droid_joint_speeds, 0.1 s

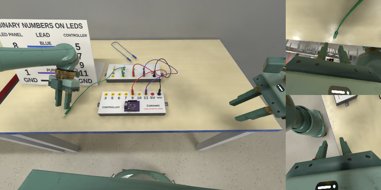R joints 67 80 -42 136 138 -104 -2, 367 -262 183, 0 35 -94, 100 0 0, 40. L joints 103 52 -116 88 157 -134 71, 401 374 53, -69 17 -70, -24 -97 0, 34. Torso joints 215. Base. Head 5 56. Camera 193 6 485, 56 5 -83, 9 -100 0

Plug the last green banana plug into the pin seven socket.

[0.00, 0.00, 0.00, 0.00, 0.00, 0.00, 0.00, 0.63, -0.22, -0.03, 0.08, -0.08, -0.22, 0.16, -0.13, 0.69, 0.000, 0.000, 0.000, 0.00, 0.00, 0.00]
